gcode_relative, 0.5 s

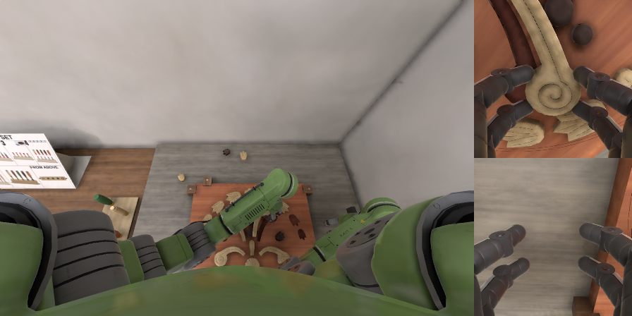R 205 -400 85, 1 1 -100, -7 100 1, 49, tips 18 -32 147, 18 32 147, -18 33 147, -18 -32 147. L 283 -119 73, -7 7 -100, 75 66 0, 34, tips 19 25 145, 18 -25 146, -18 -26 146, -18 26 146. Base. Head 0 60. Camera 98 -2 835, 50 0 -87, 0 -100 0

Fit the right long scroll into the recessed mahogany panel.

T1 G91 G1 X-5.3 Y-3.5 Z-0.5 A0.0 B0.0 C-0.3 S48.5
T2 G91 G1 X-16.9 Y-24.7 Z-3.0 A0.1 B1.0 C-4.8 S19.5
T2 M100 (thumb) -0.7 2.0 1.3
T2 M100 (index) 0.5 -3.8 1.9
T2 M100 (middle) 0.5 -3.2 2.0
T2 M100 (ring) 0.5 3.5 1.5
